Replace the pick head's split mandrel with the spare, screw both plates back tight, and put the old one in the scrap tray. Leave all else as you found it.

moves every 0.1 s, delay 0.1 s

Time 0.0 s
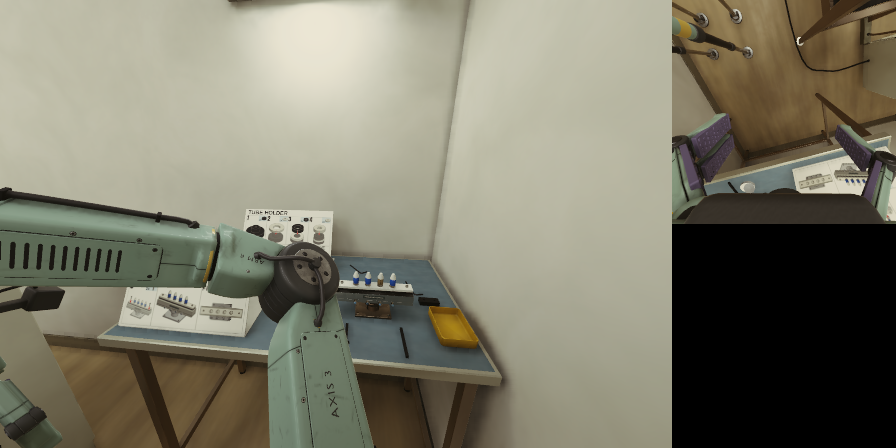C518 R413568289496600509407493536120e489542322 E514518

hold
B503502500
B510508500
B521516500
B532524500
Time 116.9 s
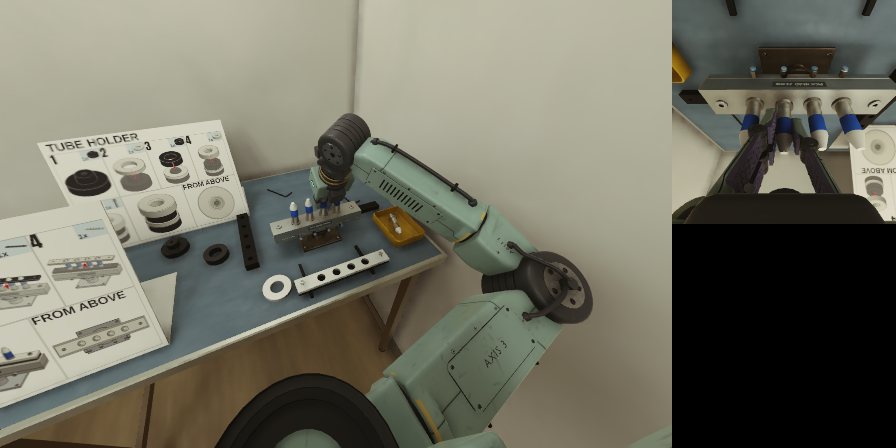C543 R495589373480587546408500460018e576570297 E484543

hold
R500501500
R500503500
R500504500
R500504500
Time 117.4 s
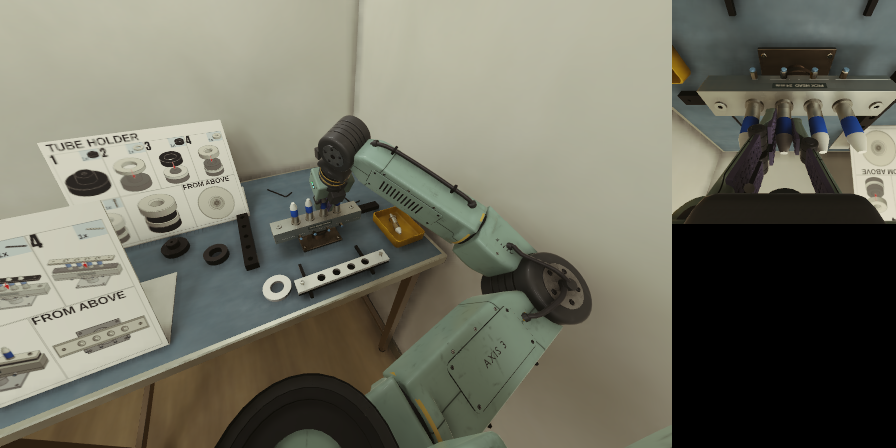C543 R495589373480587546408500460018e576570297 E484543

R500505500
R500500500
hold
hold
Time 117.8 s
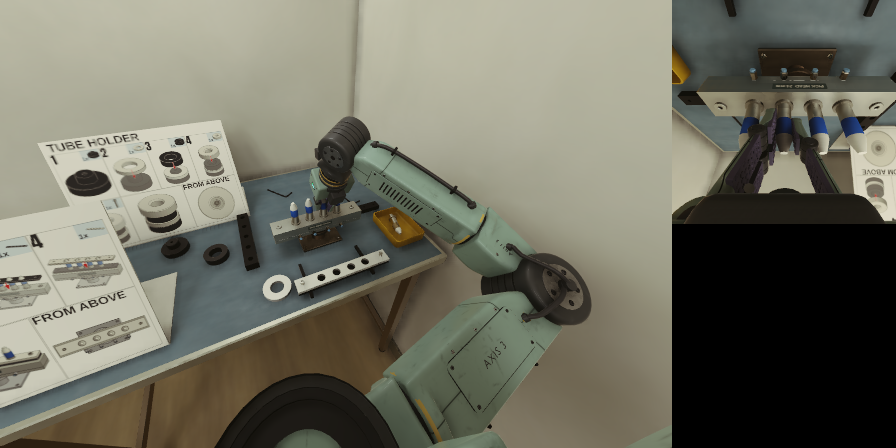C543 R495589373480587546408500460018e576571297 E484543

hold
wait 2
R500500500500500500511
hold
hold
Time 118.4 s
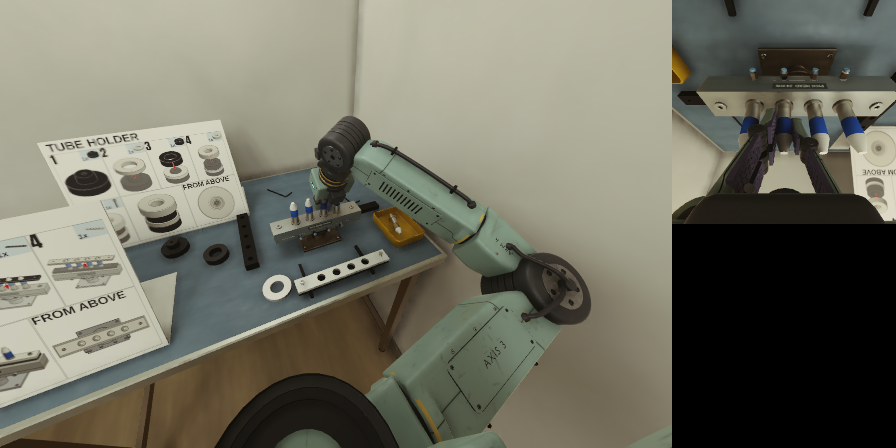C543 R495589373480587546408500460019e576571297 E484543

hold
hold
hold
R501496498
R502491495
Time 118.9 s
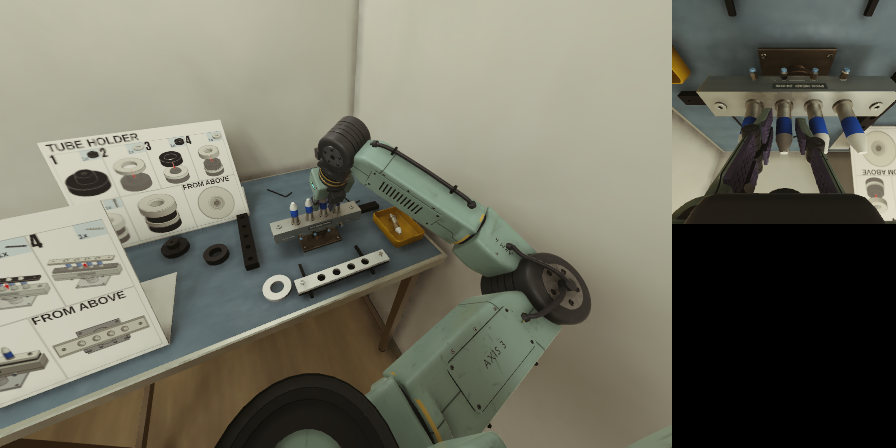C543 R495589373480587546408500460029e576571297 E484543

R504483491
R505477487499501501500
R507478482496508503500
R509485478491516505529e503482491
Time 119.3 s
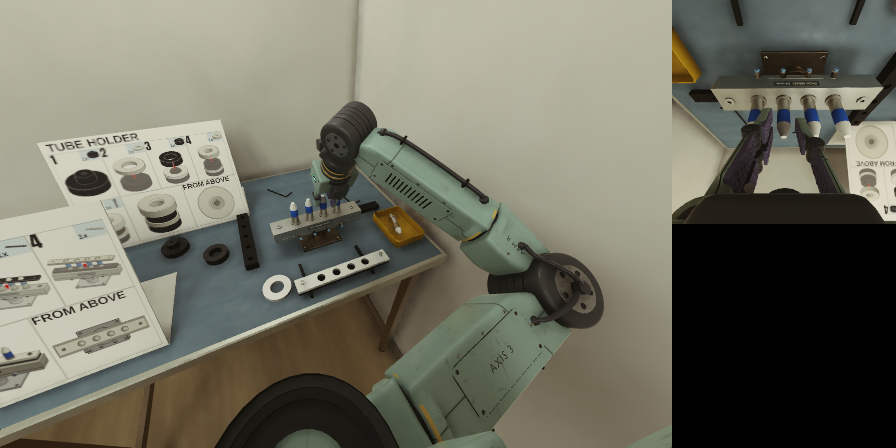C543 R497582368479587545408498461029e576568295 E484543

R511496473485528508500e503479489
R512505469480539510500
R512510467479545509500
R512512466478548507500e501480490
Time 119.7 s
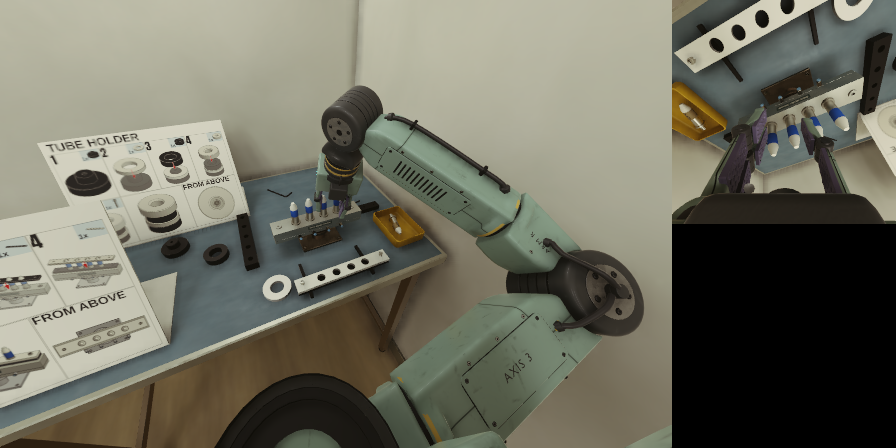C543 R501581357486593533402483507048e578561291 E484543

R512512465479550505500e501475486
R513512467480550503500e500474485
R511515470483546500500e500479487
R509520475486538498500e501486489
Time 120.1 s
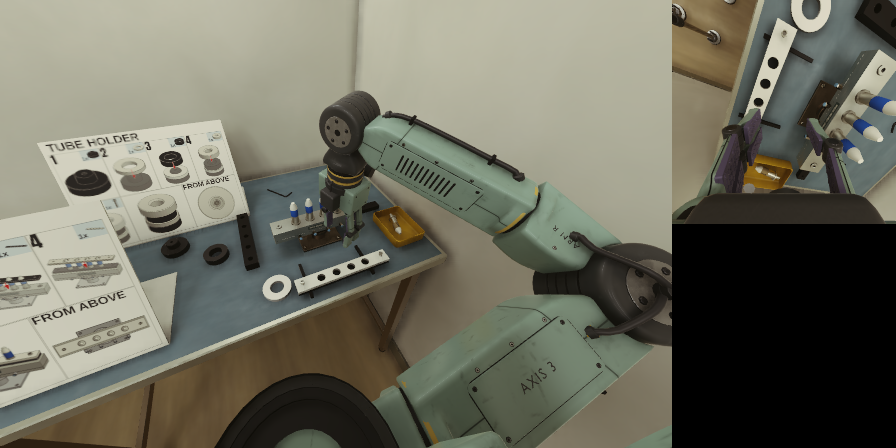C543 R506586343496599511432489573058e578552285 E484543

R506527483491526498500e502496493
R504531491495514499500e503506497
R501527496e503509499
R500517499499501500500
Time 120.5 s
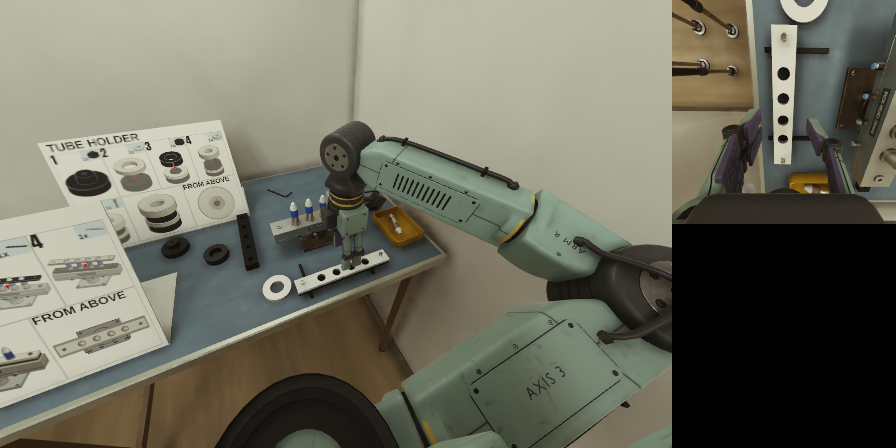C543 R509597337500600500459500591058e579550282 E484543

R500508500
hold
hold
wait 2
R500505500
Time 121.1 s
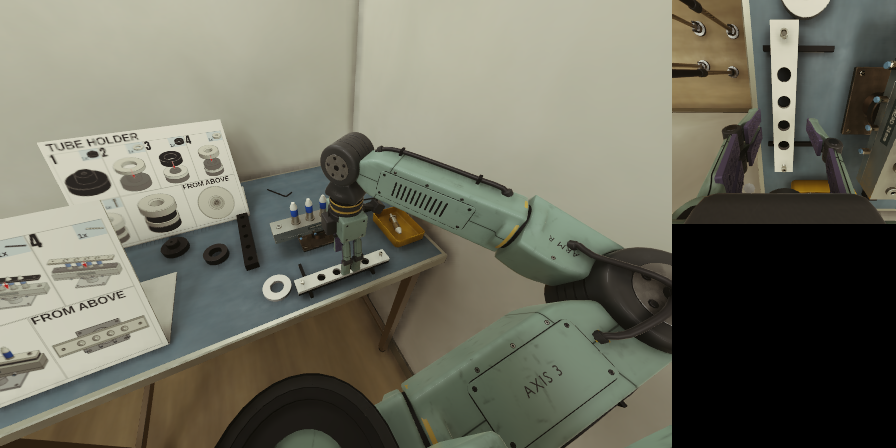C543 R508600337500600500460500591058e580552282 E484543

R500511500
R500518500
R500523500500500500490
R500523500e504510499
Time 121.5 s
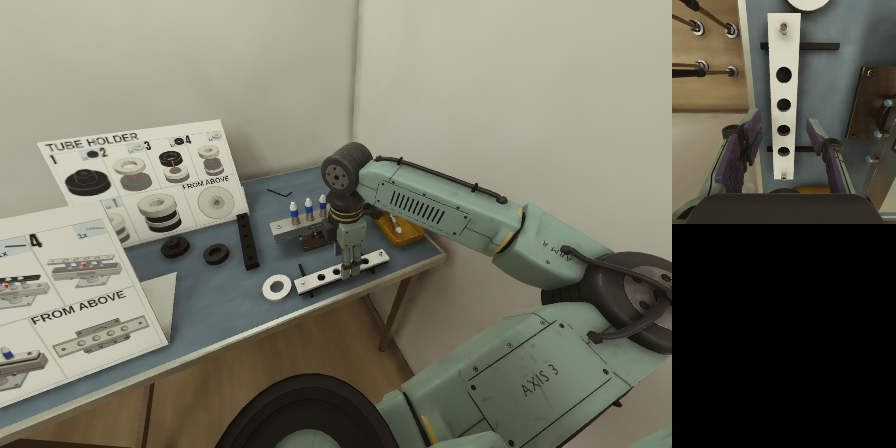C543 R509606337500600500460500592058e580554283 E484543

R501518500e502505499
R500511500
R500505500
R500502499
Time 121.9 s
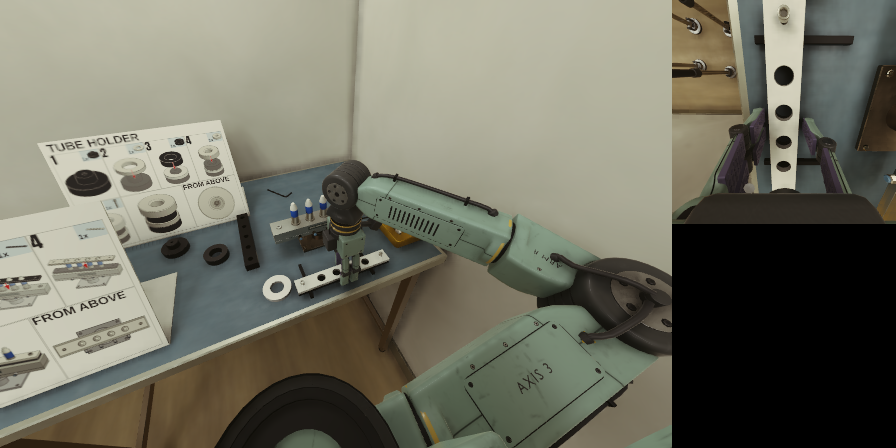C543 R509613337500600500460500591048e581557283 E484543

hold
R500500500
hold
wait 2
R500500500500500500460
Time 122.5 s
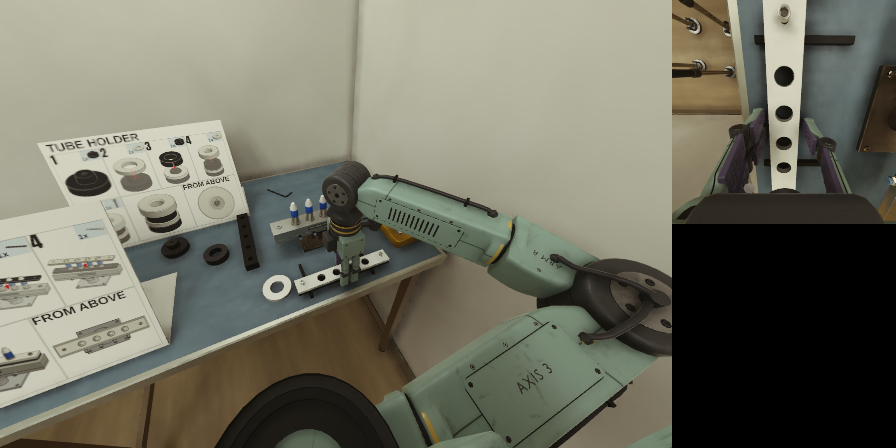C543 R509613337500600500460500591048e581558283 E484543

R500500500500500500460
R500500500500500500460
R500500500500500500460
R500500500500500500464
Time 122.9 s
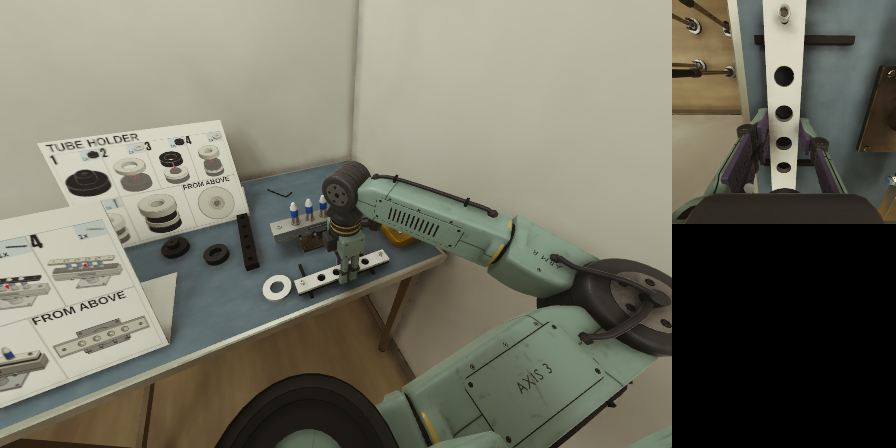C543 R509613337500600500460500591036e581558283 E484543

hold
hold
hold
hold
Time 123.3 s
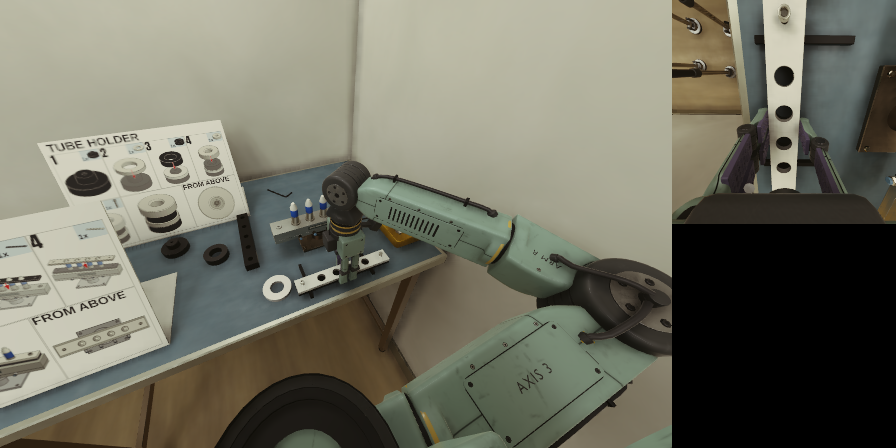C543 R509613337500600500460500591035e581557283 E484543

hold
R500497500
R500491500
R500480500
R500469500
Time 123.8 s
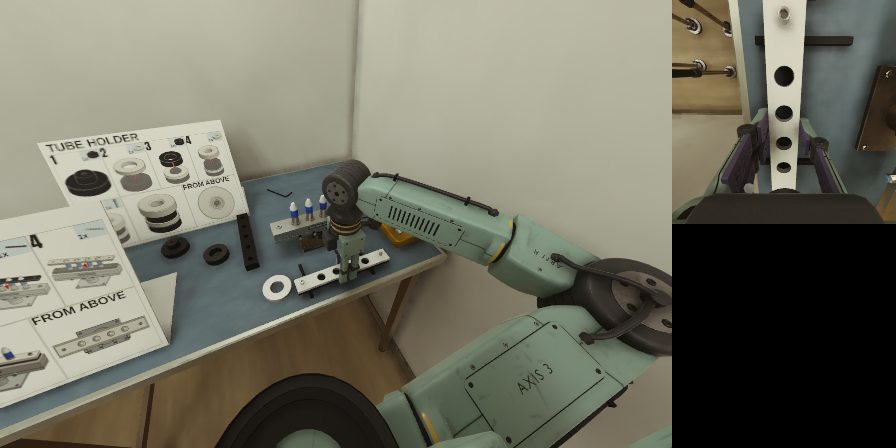C543 R509611337500600500460500591035e581557283 E484543

R500457501e495478498
R499449503e492473500
R494449512e487474510
R487454523e481476522
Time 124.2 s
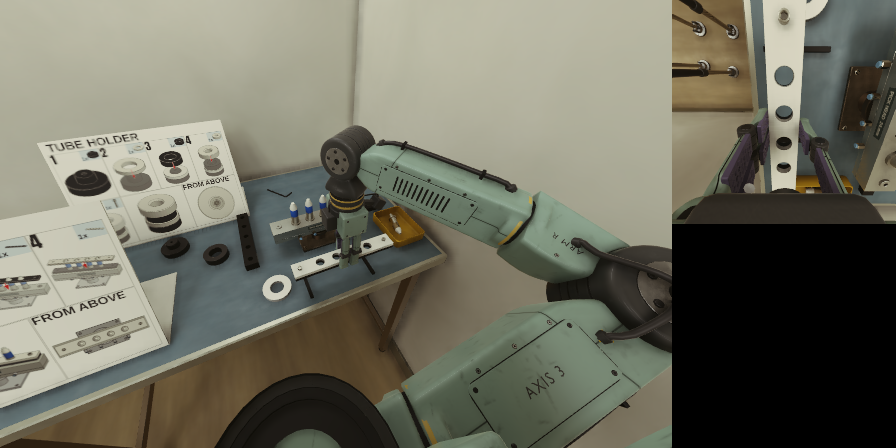C543 R509595337500600500460500591035e579549282 E484543

R481463535e474478532
R477470543e469481537
R473477549e465486541
R472484551e463489540
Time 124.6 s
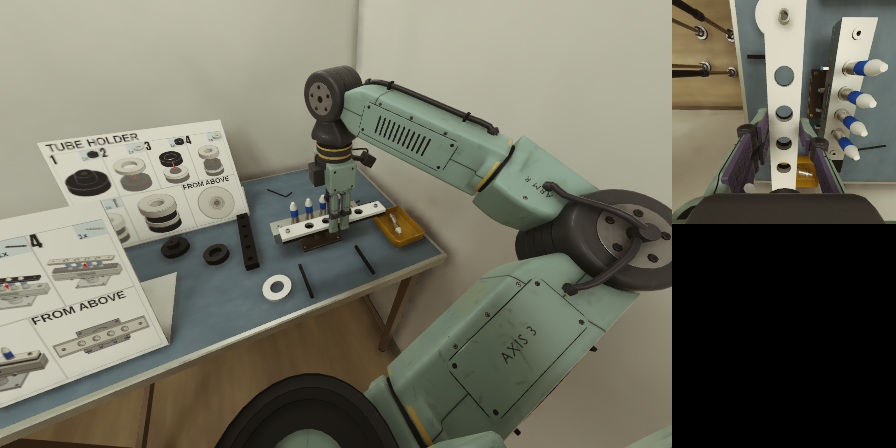C543 R502578350500600499460501591035e569540294 E484543

R477495544e469495532
R482502535e475500525
R489506521e487503514
R496506510e496504506
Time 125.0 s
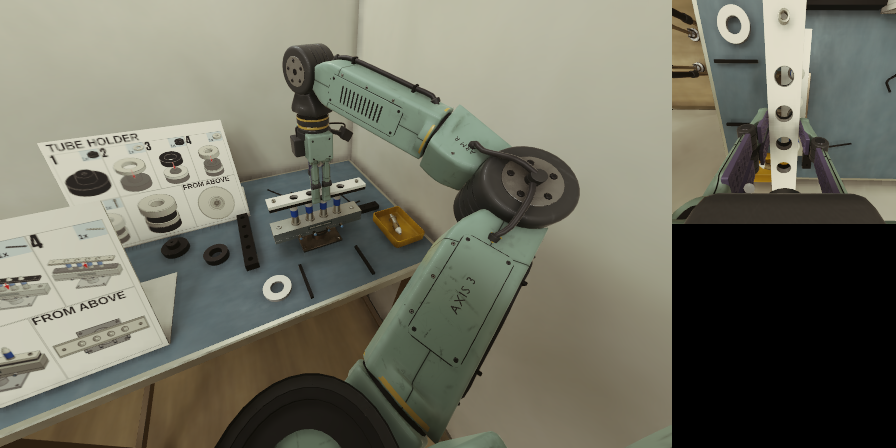C543 R491575368500600499459501591035e555537309 E484543

R499504503e500502501
hold
hold
hold
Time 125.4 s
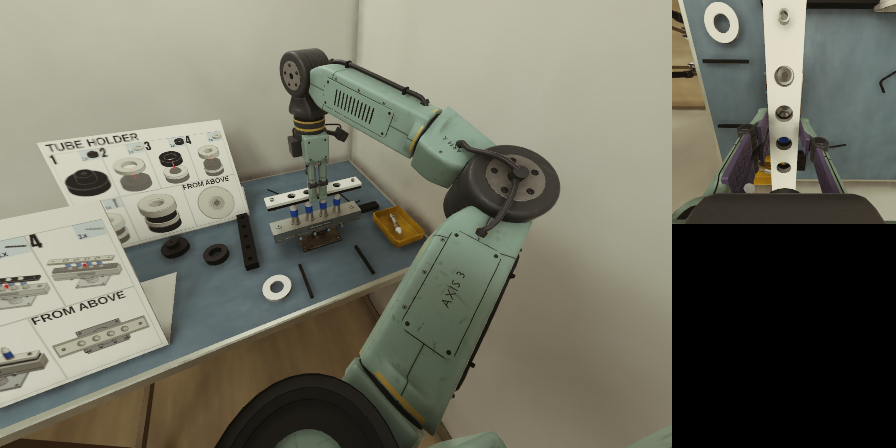C543 R490576371500600500460500591035e553538310 E484543

hold
R501502500
R500504500
R500509500
R500513500
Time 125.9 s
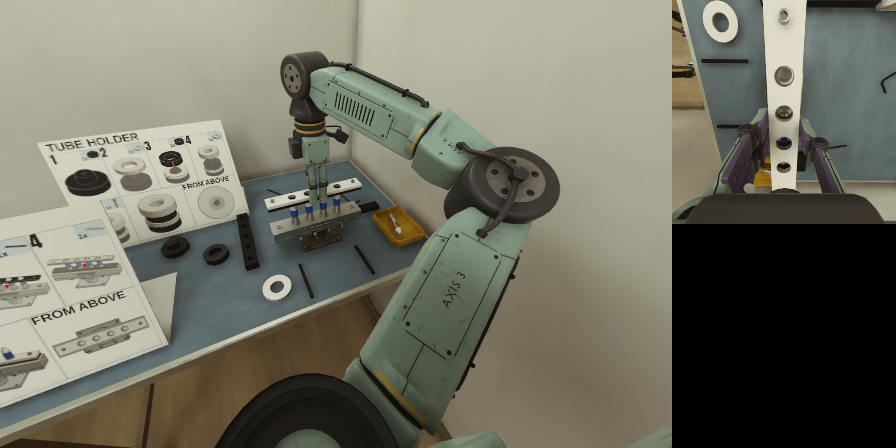C543 R490578371500600500460500591035e554539310 E484543

R501516500
R500517499e504506500
R500518500e504506500
R500516500e504506500
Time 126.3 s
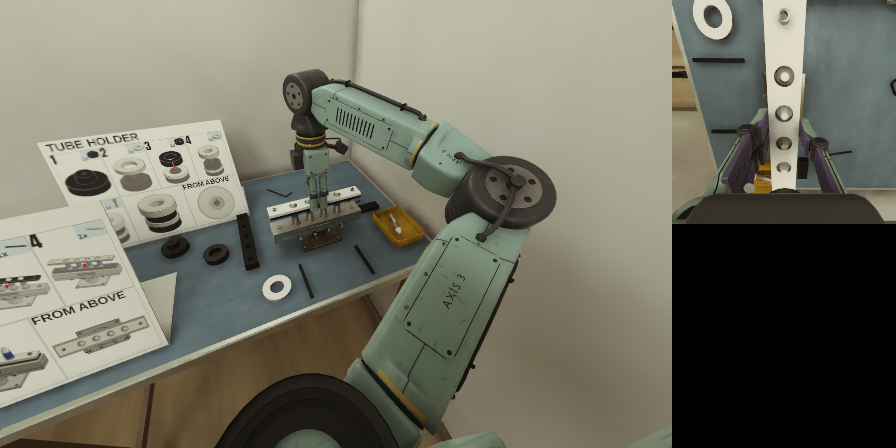C543 R490585371500600500460500591035e555542311 E484543

R500514500e503506500
R500511499
R500509500
R500507500
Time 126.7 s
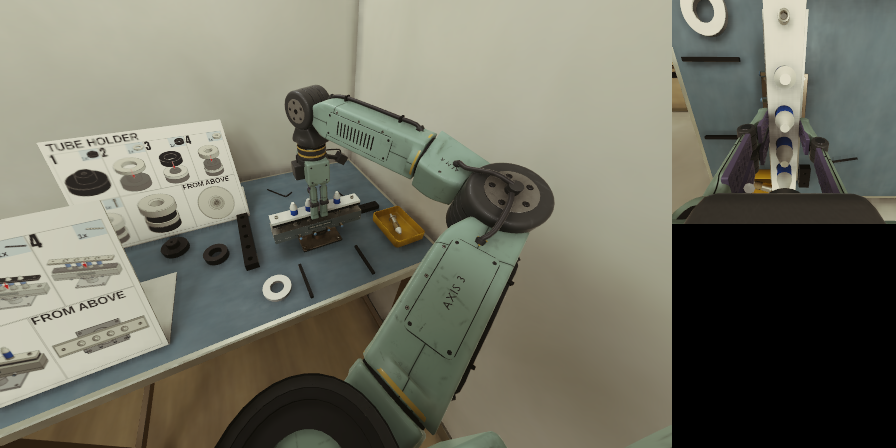C543 R490591371500600500460500591035e556544311 E484543

R500505500
R500503500
hold
hold
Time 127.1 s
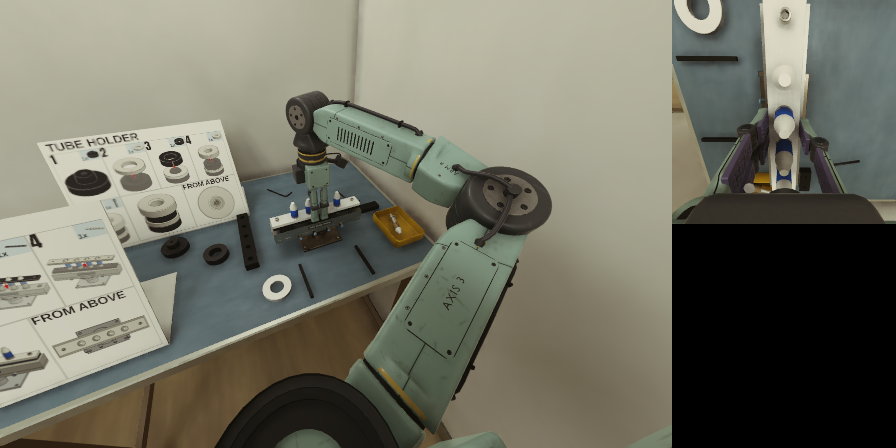C543 R490593371500600500460500591035e557546311 E484543

hold
R500500500
R500502500
R500504500
R500504499
R500505499
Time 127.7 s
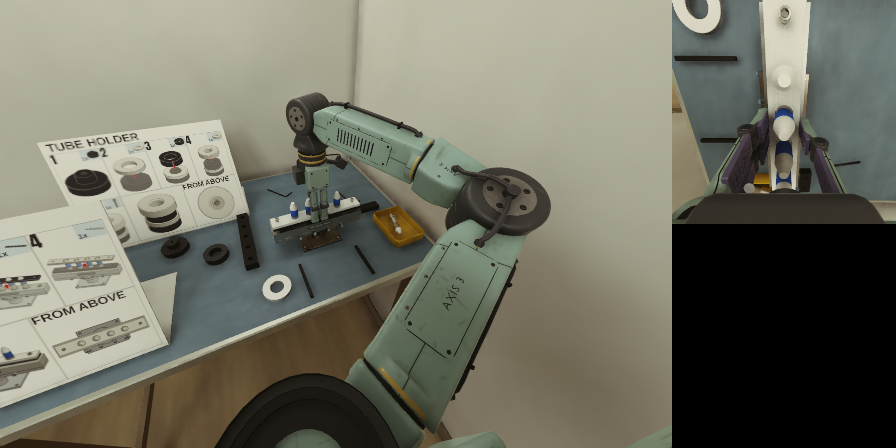C543 R490593371500600500460500591035e557546312 E484543

R500499500
hold
hold
hold
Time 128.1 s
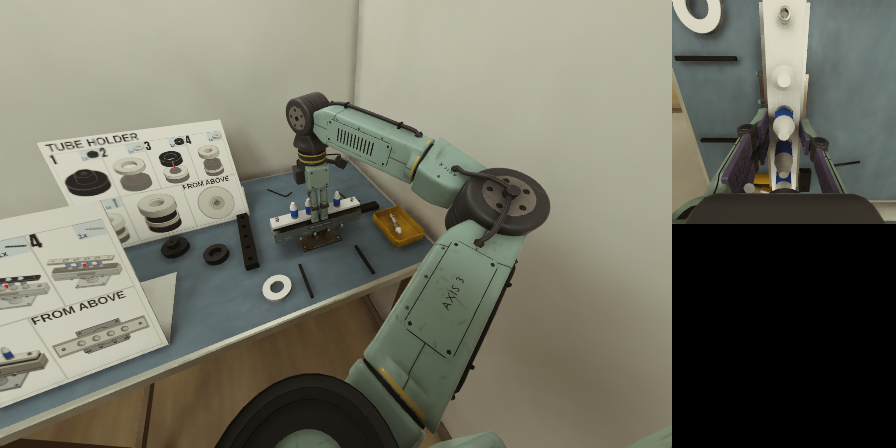C543 R490593371500600500460500591035e557546311 E484543

hold
hold
R500500499500500500512
hold
hold
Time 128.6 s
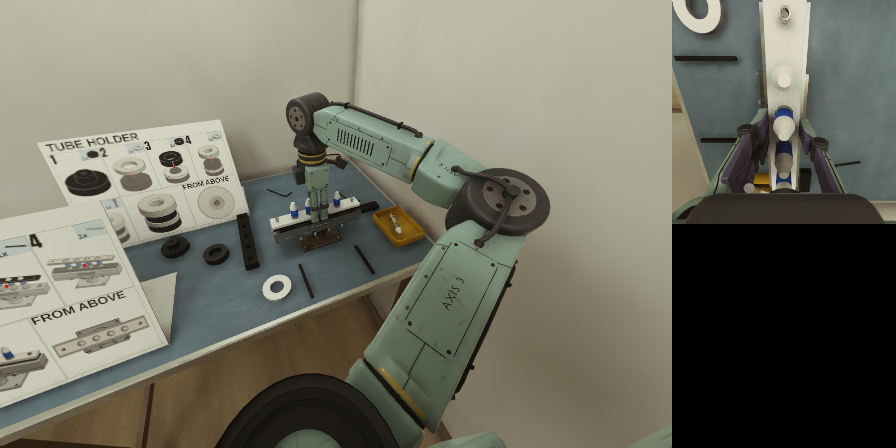C543 R490593371500600500460500591037e557546312 E484543

hold
hold
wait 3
R500494500
R500487500
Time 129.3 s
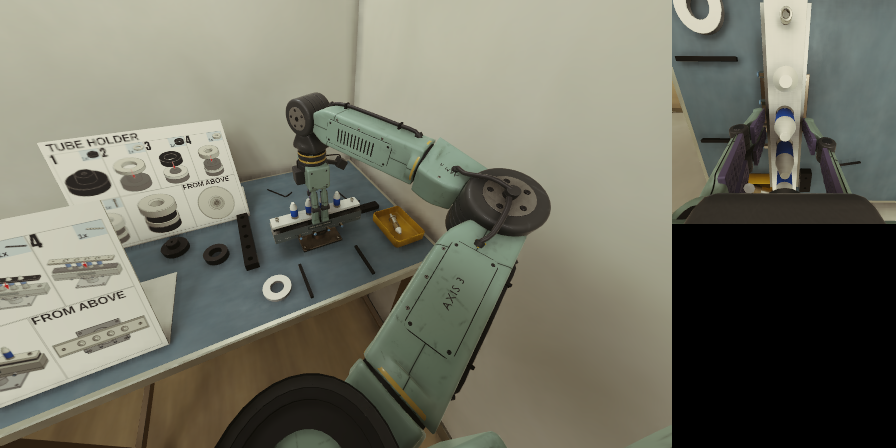C543 R490593371500600500460500591047e557546311 E484543

R500475500
R500466500500499500500e493484498
R497463499500493500500e491482499
R493469497500485500470e491489502
